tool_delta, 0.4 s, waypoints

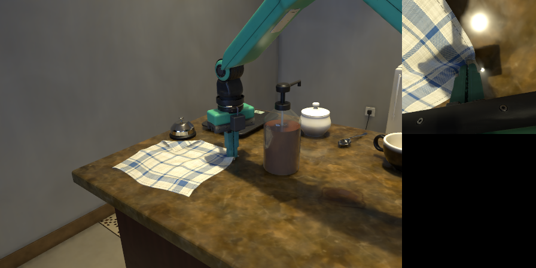R 56 373 784, 0 100 0, 91 0 41, 2. Camera 1386, -2 37 93, 100 7 0

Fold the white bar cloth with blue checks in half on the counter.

R498498492500500501498
